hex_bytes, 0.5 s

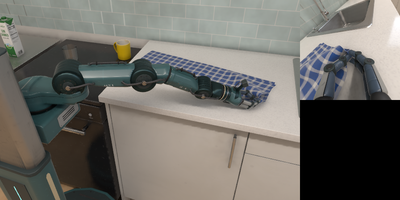R 380 615 828, 93 36 8, -3 29 -96, 0, tips 0 -6 123, 10 3 124, -10 2 124. Camera 699, -2 58 81, 100 4 0

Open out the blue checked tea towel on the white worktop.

8007FF800800800800AF28005A98F5800A368B1800A3F8B2
